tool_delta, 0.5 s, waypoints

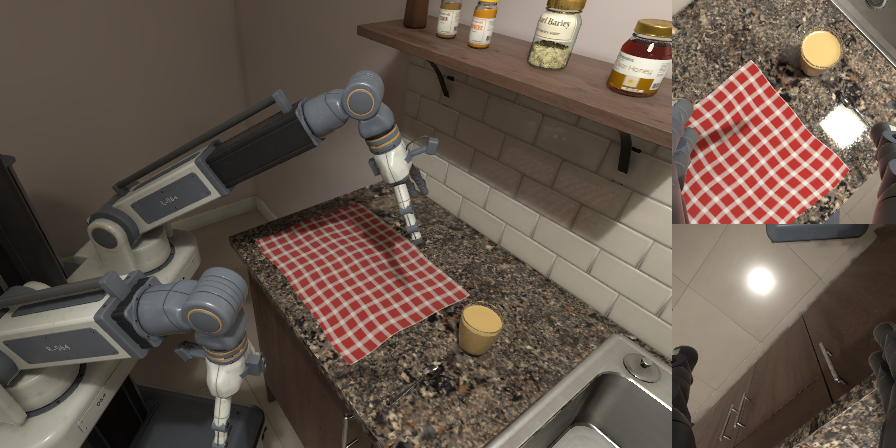R -143 639 348, 0 100 0, 19 0 98, 126, tips 0 -75 146, 12 74 147, -12 74 147. L 164 457 636, 47 88 -9, -19 0 -98, 126, tips 0 75 145, 12 -74 147, -12 -74 147. Camera 744, 1 61 79, 100 -2 0

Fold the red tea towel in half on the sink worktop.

R500500390500500500500 L501500499500500500500
